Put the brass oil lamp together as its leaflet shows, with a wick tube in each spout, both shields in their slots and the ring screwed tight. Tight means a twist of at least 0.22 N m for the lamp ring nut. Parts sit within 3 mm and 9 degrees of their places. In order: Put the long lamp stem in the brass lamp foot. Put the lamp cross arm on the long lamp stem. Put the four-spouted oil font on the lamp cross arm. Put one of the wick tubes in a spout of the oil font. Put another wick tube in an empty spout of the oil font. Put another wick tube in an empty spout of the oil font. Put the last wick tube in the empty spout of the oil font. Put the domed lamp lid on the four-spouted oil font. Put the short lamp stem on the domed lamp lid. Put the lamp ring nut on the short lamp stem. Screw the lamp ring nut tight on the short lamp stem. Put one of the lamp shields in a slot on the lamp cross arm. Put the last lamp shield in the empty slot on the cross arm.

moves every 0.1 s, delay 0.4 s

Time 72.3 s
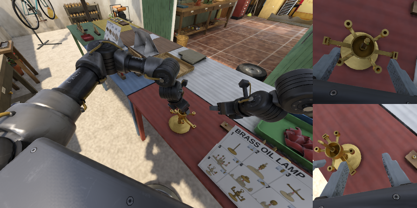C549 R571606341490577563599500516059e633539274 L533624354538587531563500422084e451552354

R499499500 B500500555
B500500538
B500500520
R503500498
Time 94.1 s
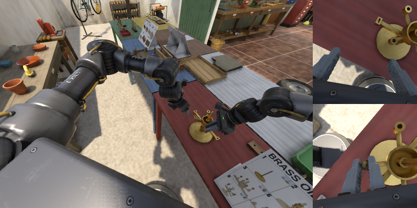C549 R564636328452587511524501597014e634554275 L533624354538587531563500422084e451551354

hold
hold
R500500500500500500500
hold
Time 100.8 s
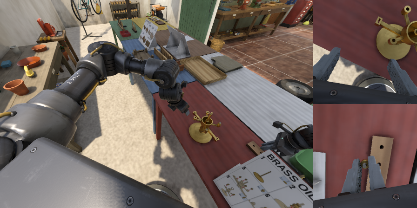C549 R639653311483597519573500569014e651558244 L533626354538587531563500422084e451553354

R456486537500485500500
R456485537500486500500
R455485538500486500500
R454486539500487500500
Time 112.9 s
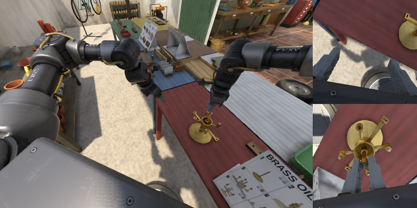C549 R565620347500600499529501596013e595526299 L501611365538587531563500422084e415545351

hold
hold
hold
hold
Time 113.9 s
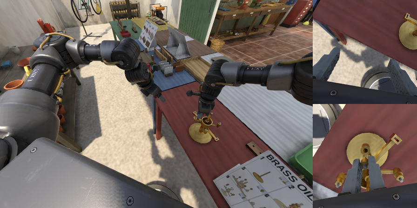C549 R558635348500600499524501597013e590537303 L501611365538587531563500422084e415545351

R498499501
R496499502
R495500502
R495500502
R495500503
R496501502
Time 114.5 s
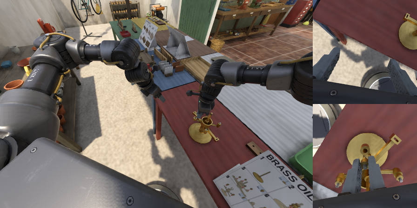C549 R558635348500600499524501597013e589537304 L501611365538587531563500422084e415545351

R497504501
R499505500
R499506500
R500506500
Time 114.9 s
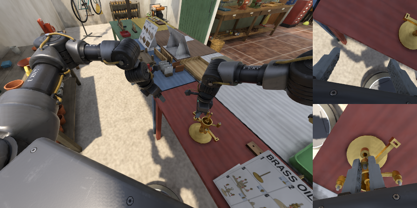C549 R556635349500600499524501597013e588537304 L501611365538587531563500422084e415545351

R500507499
R500506499
R500506500
R501506500
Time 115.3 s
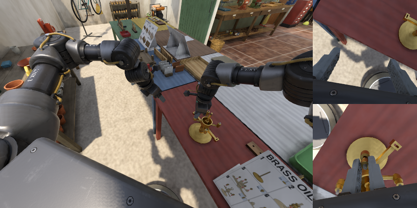C549 R555637350500600499524501597013e587538305 L501611365538587531563500422084e415545351

R501506500
R500505500
hold
hold
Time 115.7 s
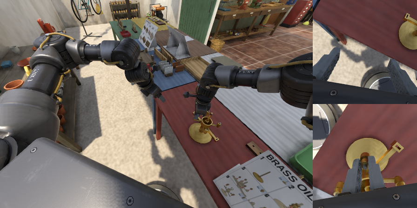C549 R555640350500600499524501597013e586540305 L501611365538587531563500422084e415545351

R500502500500500500524
hold
hold
hold
hold
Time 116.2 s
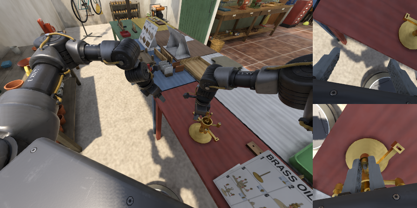C549 R555641350500600500524500597013e586541305 L501611365538587531563500422084e415545351

hold
R500497499
R499486500
R500474502500499500500
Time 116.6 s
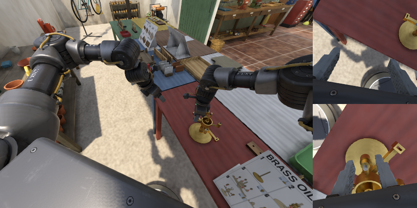C549 R555642350500600499524501597037e586542305 L501611365538587531563500422084e415545351

R506466507501496502500
R515466513502492503500
R526467523504486506500
R534469531506481508500
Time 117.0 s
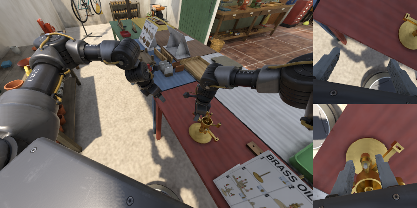C549 R555638350500600500524500597037e586540305 L501611365538587531563500422084e415545351

R542470537507479511500
R546472537506480512500
R552475528505484512500
R556480514504490511504
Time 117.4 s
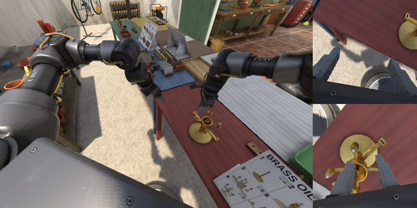C549 R562626356494600503511498599037e590532303 L501611365538587531562500422084e415545351

R558490496501499510500
R557498481498507509500
R555506467496513509500
R552509460495516507500
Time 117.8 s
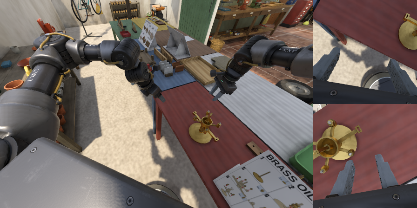C549 R580615368478597507487490599037e596530300 L501611365538587531563500422084e415545351

R548512455495518506500
R545511453495518505504
R542511450495518505500
R541511448496517505503
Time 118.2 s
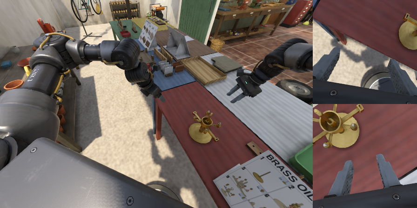C549 R601615361467594507498492600041e610531293 L501611365538587531562500422084e415545351

R539512447496517504500
R539514445496517503500
R536515444497517503500
R534515444497517503503
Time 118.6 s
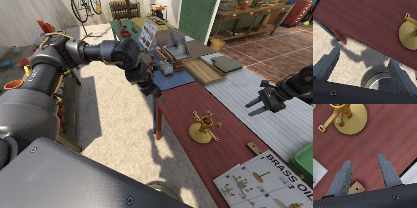C549 R619619343462592510522499597045e630533277 L501611365538587531562500422084e415545351

R531513444497517502500
R530512444497517501504
R527513442498517501500e517520435
R525513440498516501500e513522433
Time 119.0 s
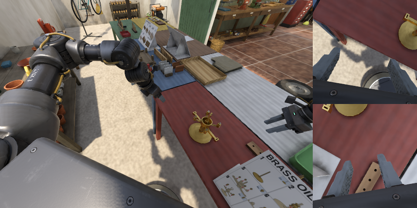C549 R633625322461591515544504590044e645536256 L501611365538587531562500422084e415545351

R523513439498515500500
R522512439498515500503
R521513438498516499500
R520515438497516499500
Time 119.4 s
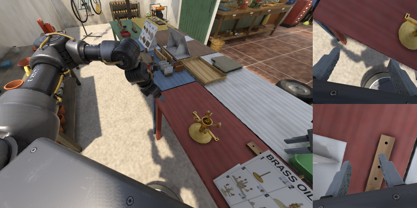C549 R645630300463591521563508577048e654542231 L501612365538587531562500422084e415545351

R519516438497515499500
R518517437497515498503
R517518436498515498500
R515518436498515498500
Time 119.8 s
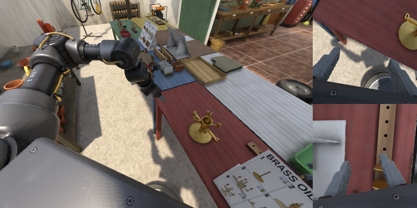C549 R654634276469591526578509562051e656548206 L501611365538587531562500422084e415545351

R515518435498515497500
R514518436497515497500e474514452
R512519435497514497500e472513455
R511521436497514497500e472512460
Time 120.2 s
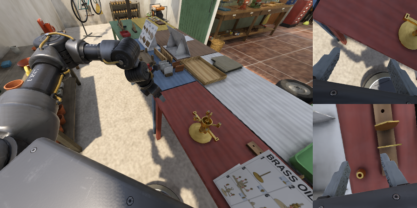C549 R661641252476593529589509545054e651555183 L501611365538587531562500422084e414545351

R511521436497514497500e470509462
R511520435497515497500e472507466
R511518436497515496500e472506469
R511518438497514496500e473505473
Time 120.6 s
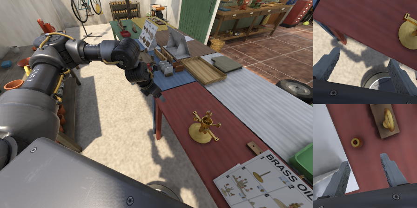C549 R666648230484594529596507528054e642561164 L501611365538587531562500422084e415545351

R508518443498513497500e477505479
R507517449498511497500e481505483
R504510468498507498500e488503490
hold
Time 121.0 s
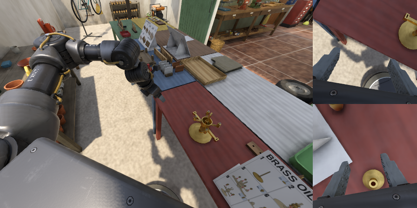C549 R671656203495596528600503507054e631564150 L501611365538587531562500422084e415546351

hold
R500500501
hold
R499505502
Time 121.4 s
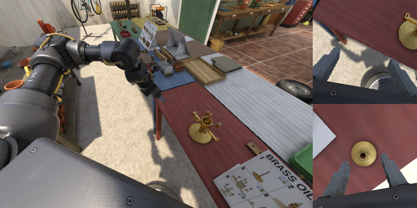C549 R673662186501597526600500494054e623566144 L501612365538587531563500422084e415546351

R497515505
R496521507
R498521506
R500517505
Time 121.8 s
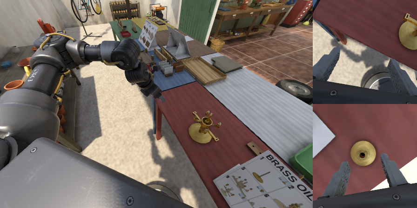C549 R673662186502597526600500494054e623566143 L501612365538587531563500422084e415545351

R500515503
R499510503
R500505501
hold
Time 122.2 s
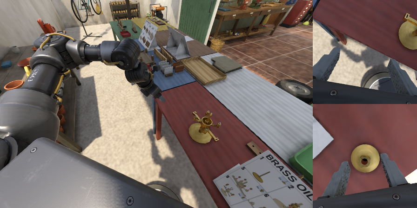C549 R672670188501597525600500494054e624570145 L501612365538587531563500422084e415545351

R500500500
hold
hold
hold
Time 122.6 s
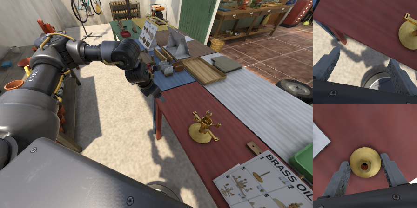C549 R672673189502597526600500494054e625572147 L501612365538587531563500422084e415545351

R500500499500500500460
R500500500500500500460
R500500500500500500460
R500500500500500500460
R500500500500500500464
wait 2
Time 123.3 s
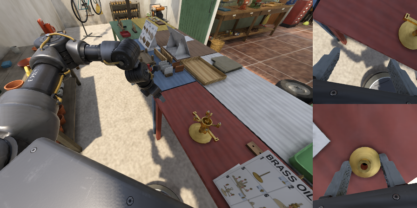C549 R672673189502597526600500494043e625572147 L501612365538587531563500422084e415545351

hold
R500494501e497500497
R500484502e497495495
R502474509501499500500e500490497
R505468520501496499500e506485502
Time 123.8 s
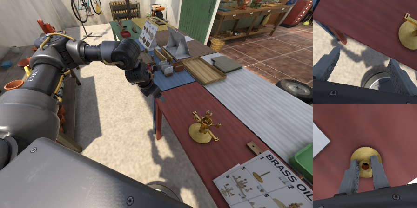C549 R672673189501597526600500494021e625572147 L501612365538587531563500422084e415545351

R509467533501492498500e514486510
R512470543501489498500e521488518
R515472551502488498500e526489525
R515475554502487498500e529490530
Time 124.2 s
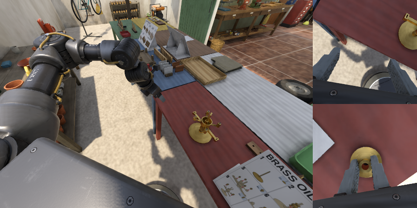C549 R673666191501597526600500495021e625570146 L501611365538587531563500422084e414545351

R514475556502487498500e528490532
R510475557502486498500e527490534
R507475557502486498500e525489535
R503476556502486498500e523489535
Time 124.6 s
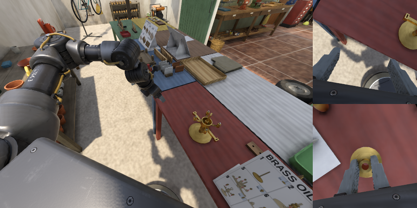C549 R677656208500596528600497509021e631565152 L501612365538587531562500422084e415546351

R500478555501486498500e521489536
R497478556501486498500
R494478556501486499500
R491478556501486499500
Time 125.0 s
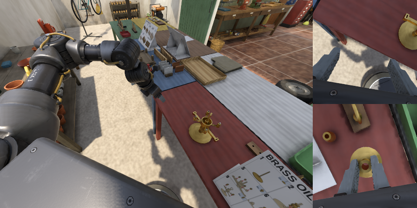C549 R681646229497595530596494527021e642561165 L501612365538587531563500422084e415545351

R487479556501486499500
R483481555501486499500
R479481555501486499500
R476480554501486499500
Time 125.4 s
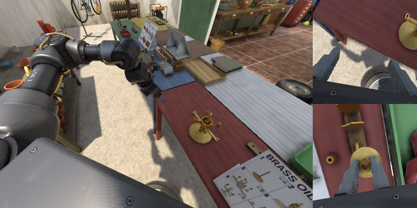C549 R680638251493595530589492545021e649556179 L501611365538587531563500422084e414545351

R474479553501486499500e505483544
R471480551500486500500
R468481549500486500500
R465483548500486500500
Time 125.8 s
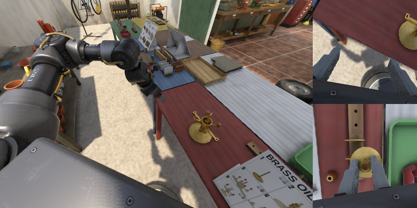C549 R673631272489595529579490560021e654551196 L501611365538587531563500422084e414545351

R461483546500485499500
R459484543500485499500
R456485541499485500500e492485545
R455486539499486500500e490484545
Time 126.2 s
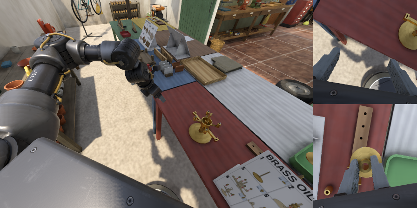C549 R663625289485595527568490572021e656545213 L501612365538587531563500422084e415545351

R453487536499486500500
R449488533499485500500
R447491529498485500500
R447492527498485500500
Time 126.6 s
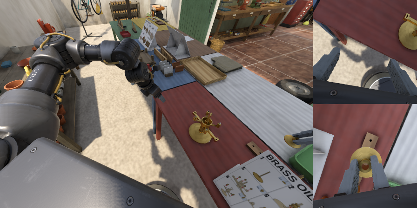C549 R645618309480595522550491586021e654540230 L501611365538587531563500422084e414545351

R446495524498485500500
R444496522498485500500
R443498519498485500500
R441498518497485500500e471492542
